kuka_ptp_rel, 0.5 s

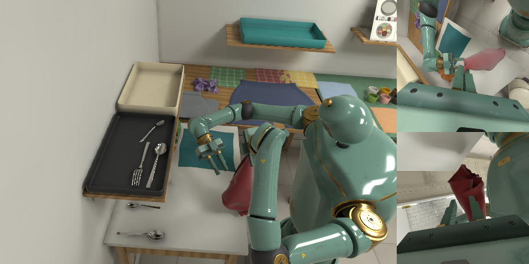R joints 82 32 -67 81 -78 104 70, 474 -54 184, -53 74 -42, -82 -58 1, 30. L joints 107 26 -51 112 141 -111 -36, 410 12 369, 8 -57 -82, -26 78 -57, 2. Torso joints 245. Base. Camera 576 650 1028, 0 -74 -68, -100 -5 5

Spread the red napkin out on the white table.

L: PTP_REL {A1 0.80, A2 -2.25, A3 0.03, A4 -3.47, A5 3.53, A6 -7.17, A7 -12.21}
L: GRIP(2.9)
